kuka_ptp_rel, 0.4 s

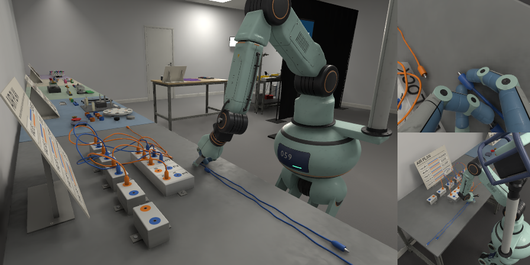R joints 0 41 119 -80 42 -19, 409 -166 15, 5 -66 -75, -6 75 -66, 23, tips 0 29 102, 14 5 145, -14 5 145. Torso joints 286. Base. Camera 876 538 390, -53 -80 -30, -84 55 1

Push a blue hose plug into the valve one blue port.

PTP_REL {A1 -0.04, A2 -0.05, A3 0.11, A4 -0.06, A5 0.01, A6 0.13}
GRIP(3.3)
SET_index({index_x -23.3, index_y -14.6, index_z -15.4})
SET_middle({middle_x 22.7, middle_y -14.0, middle_z -14.9})
